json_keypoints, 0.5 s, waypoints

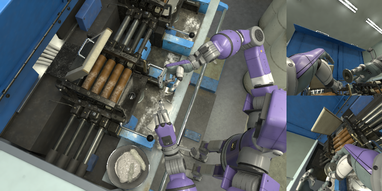R 451 -11 280, -1 99 -17, 97 -3 -23, 25, tips 15 25 124, 24 65 126, 6 65 125, -10 43 56. L 429 78 285, 53 -84 -13, -30 -3 -95, 46, tips 15 -5 125, 15 -88 126, 6 -43 75, -10 -40 66. Base. Camera 385 346 1067, 16 -34 -93, -92 -40 -1
{"right": {"points": [451.4, -129.3, 299.9, 428.5, -10.2, 285.3, 472.6, -11.6, 274.8], "thumb": [14.8, 24.6, 124.3], "index": [23.7, 64.8, 126.2], "middle": [5.7, 65.1, 125.0], "ring": [-9.9, 42.9, 55.8]}, "left": {"points": [365.4, 178.6, 300.9, 419.3, 76.9, 253.4, 438.7, 79.1, 316.0], "thumb": [15.1, -5.3, 124.5], "index": [15.2, -88.4, 125.6], "middle": [6.2, -43.4, 74.7], "ring": [-10.3, -40.0, 66.1]}, "base": [0.0, 0.0, 0.000]}

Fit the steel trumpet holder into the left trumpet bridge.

{"right": {"points": [451.7, -117.6, 299.9, 434.8, 1.8, 290.9, 464.6, 1.6, 284.2], "thumb": [16.8, 41.9, 119.8], "index": [21.8, 52.9, 122.9], "middle": [5.7, 58.7, 122.8], "ring": [-9.9, 42.6, 56.0]}, "left": {"points": [360.4, 171.8, 294.6, 413.6, 66.2, 256.1, 432.1, 73.0, 318.3], "thumb": [15.1, -5.1, 124.5], "index": [15.2, -88.0, 125.8], "middle": [7.0, -43.4, 74.2]}, "base": [-0.5, 0.1, 0.000]}
